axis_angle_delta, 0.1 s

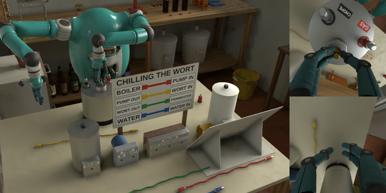R 391 -453 973, 0 0 -100, -100 -9 0, 21, tips 0 -20 146, 12 19 147, -12 18 146. L 404 -125 1024, 0 0 -100, -49 87 0, 8, tips 0 13 145, 12 -13 146, -12 -11 146. Base. Camera 1815 -509 1877, -76 35 -55, 40 91 2

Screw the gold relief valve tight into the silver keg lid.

right position: 0.0 -0.1 -0.1; gripper: 2.1; thumb: 0.0 0.0 0.0; index: 0.0 0.0 0.0; middle: 0.0 0.0 0.0
left position: -0.1 -0.2 -0.1; rotation: 0.00 0.00 -1.00 0.5; gripper: 0.6; thumb: 0.0 0.1 0.0; index: 0.0 -0.1 0.0; middle: 0.0 -0.1 0.0
base: 0.0 0.0 0.0
